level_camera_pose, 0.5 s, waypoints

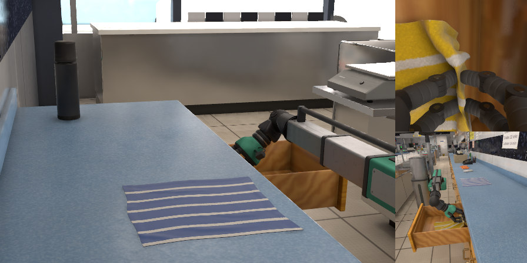R 84 566 1566, -73 66 -20, -63 -75 -18, 0, tips 18 -9 144, 18 6 143, -18 8 144, -18 -7 143. Camera 1184, 0 26 97, 100 -1 0
R521641642427566480437425482000t500500500i500500500m500500500r500500500

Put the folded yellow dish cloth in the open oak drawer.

R518649641440578484425437479000t500522487i500471481m500468480r500528482
